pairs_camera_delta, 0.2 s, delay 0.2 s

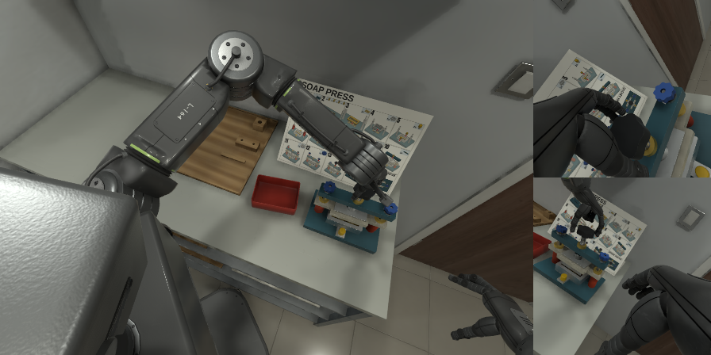R 356 241 460, -25 37 90, 32 -84 43, 81, tips 13 -10 103, 18 89 104, 3 90 105, -11 90 102, -24 88 86. L 257 31 643, -5 56 83, -79 48 -37, 67, tips 12 0 105, 20 -79 105, 5 -79 105, -8 -33 56, -18 -33 50. Base. Camera 753, 4 -55 -83

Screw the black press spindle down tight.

R: position x=+0 y=+1 z=-1 thumb thumb_x=+0 thumb_y=+0 thumb_z=+0 | L: position x=+1 y=-1 z=-2 rotation rx=+3.8 ry=-31.7 rz=-48.2 grip=-4 thumb thumb_x=+0 thumb_y=-3 thumb_z=+0 index index_x=+0 index_y=+4 index_z=+0 middle middle_x=+0 middle_y=+4 middle_z=+0 ring ring_x=+0 ring_y=-1 ring_z=+0 little little_x=-1 little_y=+0 little_z=-1 | base forward=+0 left=+0 turn_left=+0.0
